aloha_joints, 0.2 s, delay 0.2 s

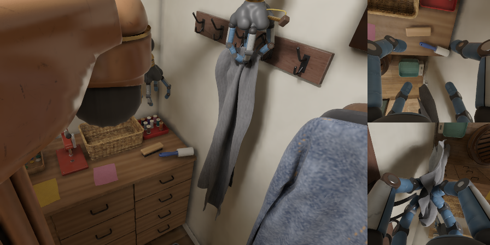R joints -29 107 71 111 74 95 -1, 572 -497 764, 12 -9 -99, -8 99 -10, 26, tips 0 -27 177, 14 6 170, 2 19 174, -32 -2 178. L joints 8 84 -97 64 -96 71 64, 837 -79 413, 14 -10 -98, 98 13 13, 119, tips 0 70 179, 69 0 179, 0 -69 179, -70 0 179. Torso joints 655. Camera -246 -443 1002, 82 14 -55, 22 -97 9
[0.147, 1.471, -1.699, 1.112, -1.670, 1.243, 1.117, 0.61, 0.000, 0.070, 0.179, 0.069, 0.000, 0.179, 0.000, -0.069, 0.179, -0.070, 0.000, 0.179, -0.508, 1.862, 1.239, 1.944, 1.294, 1.657, -0.020, 0.13, 0.000, -0.027, 0.177, 0.014, 0.006, 0.170, 0.002, 0.019, 0.174, -0.032, -0.002, 0.178, 0.655]

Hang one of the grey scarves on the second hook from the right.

[0.147, 1.472, -1.699, 1.114, -1.669, 1.244, 1.118, 0.61, 0.000, 0.069, 0.179, 0.070, 0.000, 0.179, 0.000, -0.070, 0.179, -0.070, 0.000, 0.178, -0.461, 1.828, 1.305, 1.909, 1.361, 1.622, -0.010, 0.06, 0.000, 0.001, 0.160, -0.006, -0.012, 0.154, -0.014, 0.009, 0.168, 0.011, -0.003, 0.149, 0.654]
